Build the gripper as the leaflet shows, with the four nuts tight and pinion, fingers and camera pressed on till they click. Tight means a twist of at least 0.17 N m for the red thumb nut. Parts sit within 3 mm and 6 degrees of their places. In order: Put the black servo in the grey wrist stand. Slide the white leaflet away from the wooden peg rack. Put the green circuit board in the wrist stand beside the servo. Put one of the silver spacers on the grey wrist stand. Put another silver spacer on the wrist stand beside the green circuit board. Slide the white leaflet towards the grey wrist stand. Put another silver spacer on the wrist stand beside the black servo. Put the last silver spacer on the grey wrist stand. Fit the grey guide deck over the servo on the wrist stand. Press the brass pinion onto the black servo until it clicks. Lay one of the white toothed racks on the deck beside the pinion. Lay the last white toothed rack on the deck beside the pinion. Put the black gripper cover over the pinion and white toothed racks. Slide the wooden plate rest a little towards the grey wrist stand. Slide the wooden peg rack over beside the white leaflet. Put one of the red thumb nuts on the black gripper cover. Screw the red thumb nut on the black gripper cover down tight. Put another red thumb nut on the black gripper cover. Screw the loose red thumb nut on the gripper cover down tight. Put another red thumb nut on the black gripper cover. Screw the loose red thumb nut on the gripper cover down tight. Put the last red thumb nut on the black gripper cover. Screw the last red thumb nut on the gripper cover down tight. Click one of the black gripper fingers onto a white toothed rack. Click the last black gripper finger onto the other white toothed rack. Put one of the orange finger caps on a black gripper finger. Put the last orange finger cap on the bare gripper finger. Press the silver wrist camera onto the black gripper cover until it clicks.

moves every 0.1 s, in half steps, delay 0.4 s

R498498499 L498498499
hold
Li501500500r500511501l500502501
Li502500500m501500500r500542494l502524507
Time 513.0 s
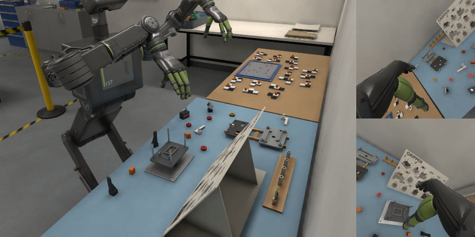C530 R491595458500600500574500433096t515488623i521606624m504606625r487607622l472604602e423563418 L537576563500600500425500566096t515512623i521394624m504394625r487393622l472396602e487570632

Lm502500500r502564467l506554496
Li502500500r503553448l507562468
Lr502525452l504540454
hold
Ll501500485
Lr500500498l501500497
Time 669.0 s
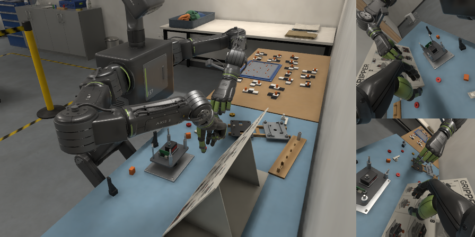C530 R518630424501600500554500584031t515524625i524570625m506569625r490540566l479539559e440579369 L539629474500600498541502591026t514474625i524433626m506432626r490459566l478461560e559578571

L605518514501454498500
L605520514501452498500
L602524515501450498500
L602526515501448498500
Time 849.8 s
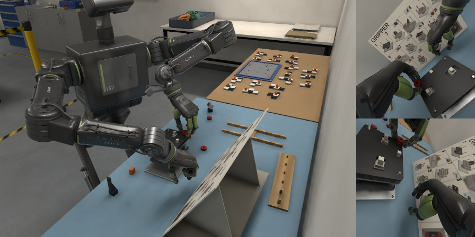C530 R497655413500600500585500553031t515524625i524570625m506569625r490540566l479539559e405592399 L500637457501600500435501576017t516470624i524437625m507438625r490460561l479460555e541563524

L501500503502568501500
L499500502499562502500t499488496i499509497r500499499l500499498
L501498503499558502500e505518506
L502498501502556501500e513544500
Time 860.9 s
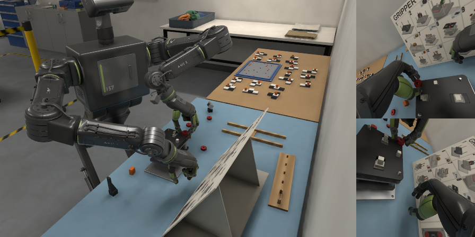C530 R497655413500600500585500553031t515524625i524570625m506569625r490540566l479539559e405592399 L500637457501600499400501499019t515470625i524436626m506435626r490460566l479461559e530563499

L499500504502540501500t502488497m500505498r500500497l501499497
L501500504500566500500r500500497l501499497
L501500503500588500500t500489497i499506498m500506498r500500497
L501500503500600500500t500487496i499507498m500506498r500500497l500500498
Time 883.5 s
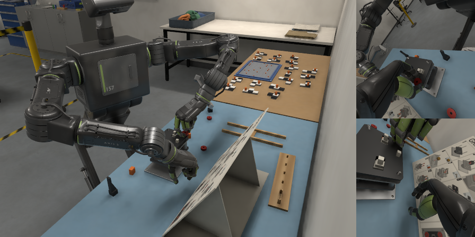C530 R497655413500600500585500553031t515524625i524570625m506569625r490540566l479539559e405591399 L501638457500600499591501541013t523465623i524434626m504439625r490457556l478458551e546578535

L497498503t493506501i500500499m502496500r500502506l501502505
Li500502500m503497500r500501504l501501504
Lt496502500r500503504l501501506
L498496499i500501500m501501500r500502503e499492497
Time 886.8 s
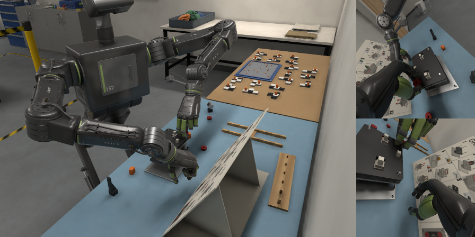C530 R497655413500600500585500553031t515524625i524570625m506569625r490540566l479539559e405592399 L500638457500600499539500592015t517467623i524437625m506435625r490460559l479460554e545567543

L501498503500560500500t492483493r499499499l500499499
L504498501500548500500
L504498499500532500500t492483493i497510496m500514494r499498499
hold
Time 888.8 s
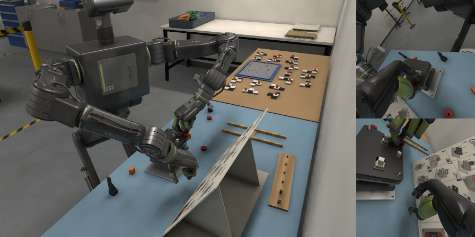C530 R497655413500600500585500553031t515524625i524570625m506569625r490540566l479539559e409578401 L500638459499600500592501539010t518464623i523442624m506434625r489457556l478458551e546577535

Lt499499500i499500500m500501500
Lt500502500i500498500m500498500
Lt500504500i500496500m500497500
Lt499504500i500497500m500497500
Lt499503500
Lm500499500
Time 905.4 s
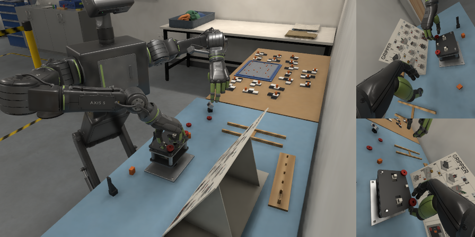C530 R487635432501600500589499545029t515525624i524569625m506568625r490540566l478539559e394578398 L529617488500600499496501600030t516476624i523431626m506431626r491460566l479461560e535583586

R497502501501468498500t500505500i500495500m500495500
R498500499498490499500t501500500i500495500m500495500
R498500499t500502500i500499500m500499500
R498502499500506500500t501508498i499497499m500498499r500500499l501500499
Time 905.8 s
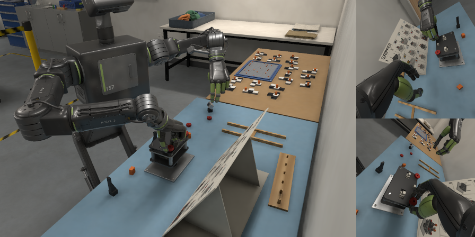C530 R487636431501600501556499583020t515529625i524565625m507565625r490540566l478539559e402592399 L529617488500600499496501600030t516476624i523431626m506431626r491460566l479461560e535583586

R496502499500526500500t501514496i499495498m499496498r500500497l501500497
R496500501500550500500t501516495i499493498m500494497e463480490
R496498501500566500500r500500497
R497500501500574500500t502515496i499492498m500492497r500500497l501500498e466454494
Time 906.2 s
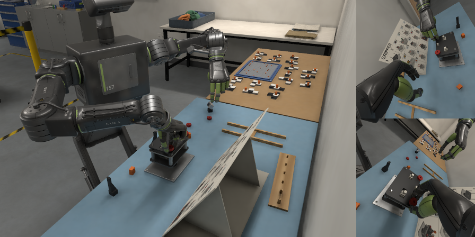C530 R487636432501600500553499585019t515529625i524563626m506563626r490540566l479539559e403592399 L529617488501600499496501600030t516476624i523431626m506431626r491460566l479461560e535583586

R497500501500576500500r500500497l501500498 Le500498500
R497500501500574500500r500500497l500500498
R497500501500572500500r500500497l500500498e497490501
R497498501500574500500
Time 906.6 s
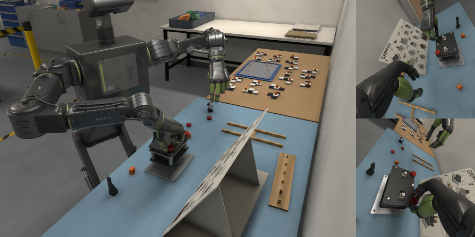C530 R487637431500600500585500552017t514531624i524563626m507563625r490540563l479539556e395585397 L529616488500600499496501600030t516476624i523431626m506431626r491460566l479461560e535582586

R497498501500580500500r500501497l500501498
R497500501500584500500
R497500501500592500500
R497500501500600500500
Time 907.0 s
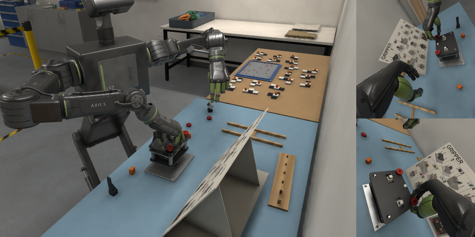C530 R487637432501600500600499500016t514531624i524562626m506563625r490540559l479539554e394581397 L529617488500600499496501600030t516476624i523431626m506431626r491460566l479461560e535584586

R497500501499604502500t504515495r499501499l500501499
R499500502499604502500
R499500504499604502500e596490547
R497500503499602502500r500501499l500501499e588454555
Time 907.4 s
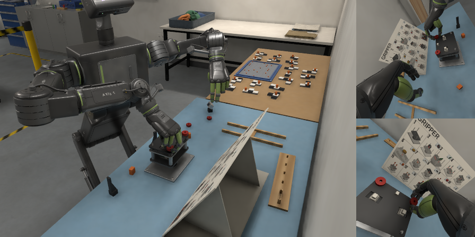C530 R487637432501600501577499436016t514531625i524562626m506563625r490541557l479540552e406580400 L529617488501600499496501600030t516476624i523431626m506431626r491460566l479461560e535584586

R497500501499602502500e580430565
R497498501499600502500e565456558
R499498502501584503500
R499498502501560503500
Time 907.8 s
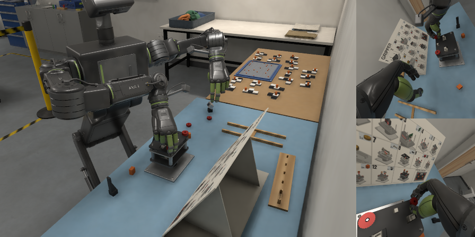C530 R487637432501600500511500401016t514531624i524562626m506563625r490542557l478541551e425577410 L529616488501600499496501600030t516476624i523431626m506431626r491460566l479461560e535583586

R497498501502532501500
hold
hold
Rt503511497i498495498m500495498
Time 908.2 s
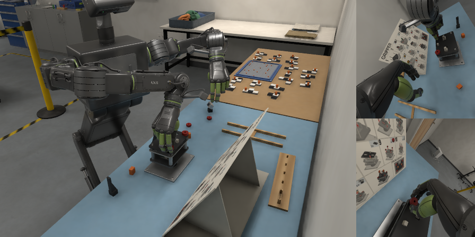C530 R487637432501600499451500413016t514531624i524562626m506563625r490542556l478542551e435573418 L529617488500600499496501600030t516476624i523431626m506431626r491460566l479461560e535583586

Rt501503499i500498499m500498499
Rt500499500i500501500m500501500
Rt500496500i500503500m500503500
Rt500495500i500506500m500505500
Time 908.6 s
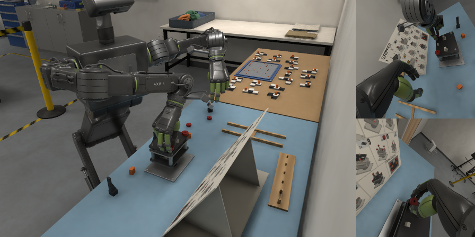C530 R487637432501600500447500415017t514531624i524562626m506563625r490542556l478542551e436573418 L529617488501600499496501600030t516476624i523431626m506431626r491460566l479461560e535583586

Rt501494500i499507500m500506500r500498503l500499501
Rt501497500i500505500m500504500r500498506l501498505
Ri500501500m500501500r500499505l500498504
Rt500501500i500499500r500500503l501498506
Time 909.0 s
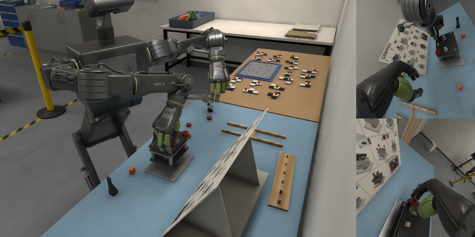C530 R487637432501600500447500415023t514527624i524565626m506566625r490542556l478542551e436573419 L529617488500600499496501600030t516476624i523431626m506431626r491460566l479461560e535583586

Rr500500502
R498496499500496500500r500500502l501500504e503488505
R497492501500476500500r500500502l500500502e492462504
R496490501500450500500r500500502e482458497
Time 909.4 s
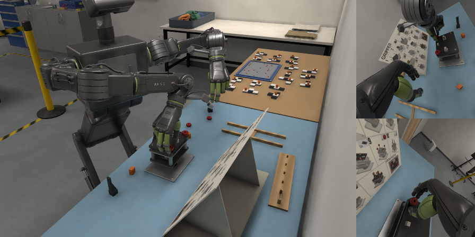C530 R487637432500600500447500415030t515524624i524569626m506569625r490541561l478540555e436573419 L529617488500600499496501600030t516476624i523431626m506431626r491460566l479461560e535583586

R494492498500424500500r500500502l500500501e462466480
R494494498500406500500r500500502
R496496501500400500500
R497496501501398498500
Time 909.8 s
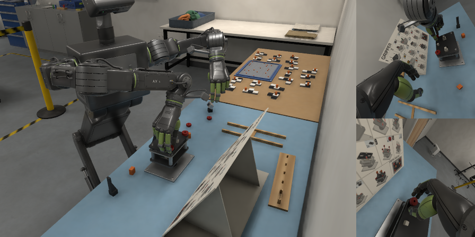C530 R487636432500600500465500406029t515525624i524569626m506569625r490541564l478539559e434567418 L529617488500600499496501600030t516476624i523431626m506431626r491460566l479461560e535583586

R496498501501398498500
R496498501500398500500
R496498499500398500500
R496498499501400498500e415514469
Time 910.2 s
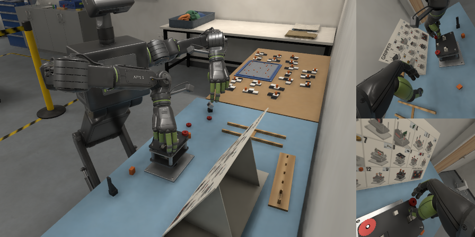C530 R487635432500600500538500407029t515525624i524569626m506569625r490541566l479539560e420564410 L529617488500600499496501600030t516476624i523431626m506431626r491460566l479461560e535583586

R496498499503412499500
R498498499502420501500
R499498497502426501500
R499498497501432498500
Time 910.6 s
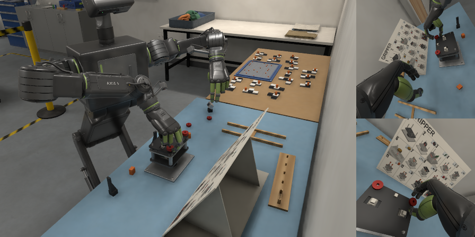C530 R486635432500600499592499460029t515525624i524569626m506569625r490541566l479539560e401567401 L529617488500600499496501600030t516476624i523431626m506431626r491460566l479461560e535583586

R499498497501436498500
R499498497501434498500e497562489
R500498500501428498500e508598488
R498502499500424500500i500498500m500499500e526602496
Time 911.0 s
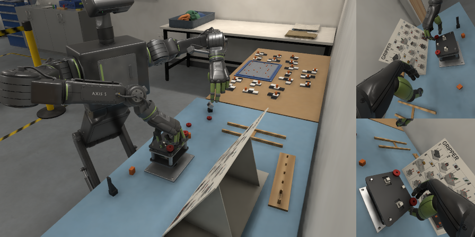C530 R486635432500600499599500516029t515525624i524569626m506569625r490541566l479539560e394569399 L529617488500600499496501600030t516476624i523431626m506431626r491460566l479461560e535583586

R498504499500426500500t500504500i500494500m500495500
R497506501500434500500
R498502499501456498500t500504500i500494500m500495500
R498502499500482500500t500504500i500494500m500495500
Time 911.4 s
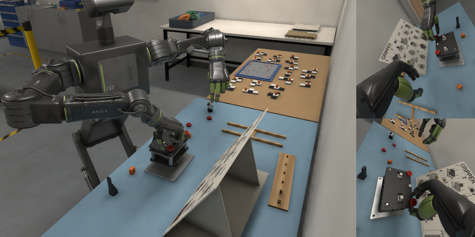C530 R487635431501600500577499563029t515525624i524569626m506569625r490541566l479539560e396586397 L529617488501600499496501600030t516476624i523431626m506431626r491460566l479461560e535583586

R496500499t500499500i500498500m500495500
R496500499t500501499i499497499m500499499
R496500499498516499500t501507498i499495498m500497498r500500499l500500499
R496500499498538499500t501512497i499493497m500495497r500500497l501500497
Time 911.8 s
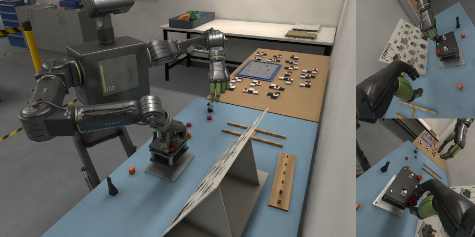C530 R487636432501600501552499585020t515528624i524563626m506563626r490541566l479539560e403591399 L529617488500600499496501600030t516476624i523431626m506431626r491460566l479461560e535584586

R496500499500558500500t501514496i499492497m499493497
R496500499500572500500t502513497r500500497e463460492
R496498501500578500500i498492498r500500497l501500497
R496498501501576498500
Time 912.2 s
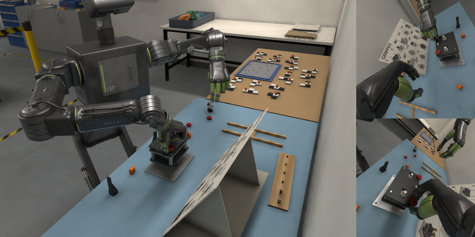C530 R487637432501600500563500578018t515529624i524562626m507563625r490541565l479539559e400590398 L529617488500600499496501600030t516476624i523431626m506431626r491460566l479461560e535583586

R496500501501572498500r500500497
R496500501500572500500r500500497l500500498e504496501
R497500501500576500500
R497500501500580500500
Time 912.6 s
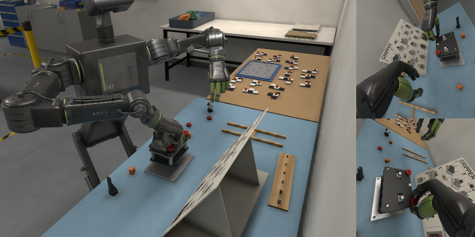C530 R487637432501600500594499533017t514530624i524562626m506563625r490540561l479539555e393582397 L529617488500600499496501600030t516476624i523431626m506431626r491460566l479461560e535582586

R497500501500588500500r500501498l500501498
R497500503499596502500
R497500503499602502500e590496526
R497500501497604501500i498491497r499501499l500501499
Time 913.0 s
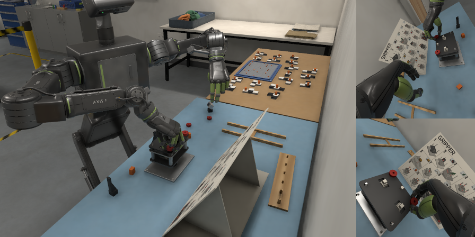C530 R487637432501600501597499477017t514530624i524562626m506563625r490540558l479539553e396581398 L529617488500600499496501600030t516476624i523431626m506431626r491460566l479461560e535583586

R497500501497602501500e596496543
R497500503499602502500e591468552
R497500503501602503500m500494498r500502499l500501500e582438559
R497500503499602502500e573426567
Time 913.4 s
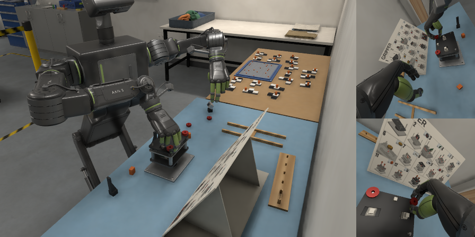C530 R487637432501600500555500417017t514530624i524561626m506562625r490541557l479540551e414581403 L529617488501600499496501600030t516476624i523431626m506431626r491460566l479461560e535583586

R497500501499592502500e560450561
R499498502500572500500e540502533
R497498503502544501500e520534509
R497500501502518501500
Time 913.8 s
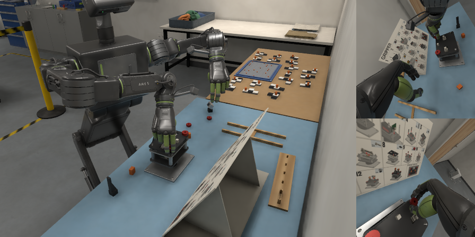C530 R487637432501600500481500402017t514530624i524561625m506562625r490543556l478542551e431570415 L529617488501600499496501600030t516476624i523431626m506431626r491460566l479461560e535583586

hold
hold
Rt502509498i499494499m500496499
Rt500502500i500498500m500499500
